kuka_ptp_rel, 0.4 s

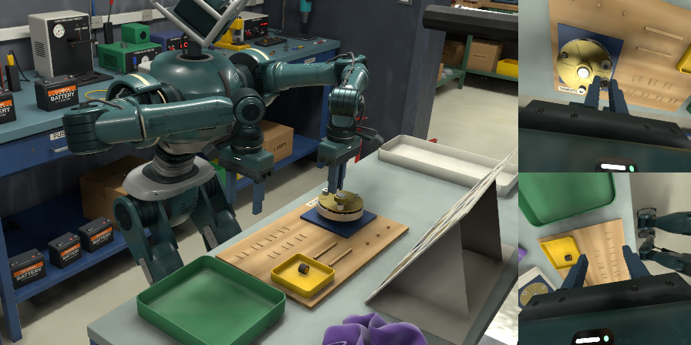R joints 111 54 -96 107 -75 97 -37, 431 -245 1034, 0 -1 -100, -100 0 0, 60. L joints 104 13 -95 79 104 -90 65, 491 15 1000, 0 0 -100, 0 -100 0, 16. Torso joints 355. Base. Camera 1088 -1006 1575, -57 70 -42, 76 65 4

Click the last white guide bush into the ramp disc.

R: PTP_REL {A1 0.10, A2 0.00, A3 0.06, A4 -0.13, A5 0.11, A6 0.14, A7 -0.10}
L: PTP_REL {A1 0.24, A2 9.41, A3 -2.14, A4 3.75, A5 -0.52, A6 0.79, A7 -5.97}
L: GRIP(0.0)
SET_torso({t1 -1.3})
